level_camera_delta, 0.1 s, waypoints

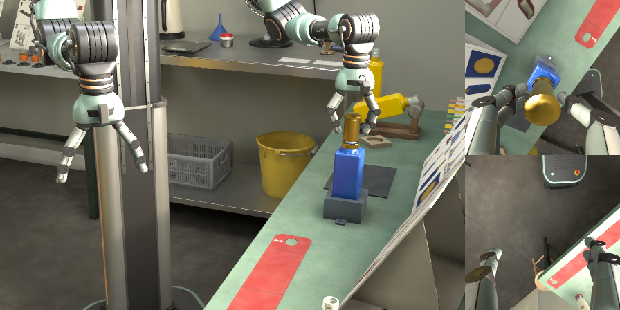R -237 436 1086, 0 100 0, 91 0 42, 126, tips 0 -75 146, 12 74 147, -12 74 147. L 285 465 1429, 1 100 0, -100 1 -10, 45, tips 0 32 145, 12 -30 146, -12 -30 146. Base. Camera 690, 0 35 94, 100 -1 0

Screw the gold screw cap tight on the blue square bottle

R500500500500500500500 L501500498501398501501t500500501i500500500m500500500 B501500499
